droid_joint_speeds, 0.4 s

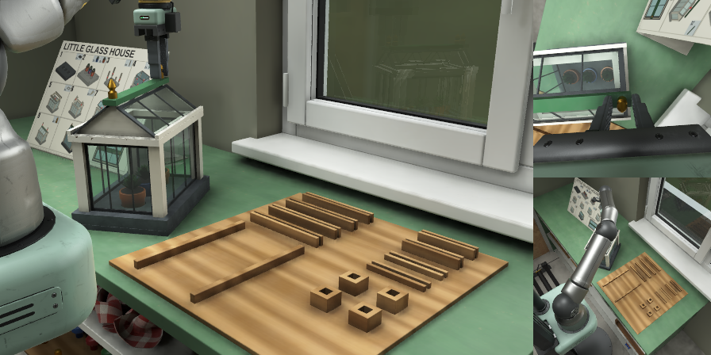R joints -16 61 53 59 -46 78 -63, 558 427 1030, 0 0 -100, 83 56 0, 29. Torso joints 588. Camera -117 -582 1209, 66 68 -32, 72 -69 0

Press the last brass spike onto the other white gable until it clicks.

[-0.01, -0.05, 0.01, -0.03, 0.03, 0.06, -0.02, 0.73, 0.000]
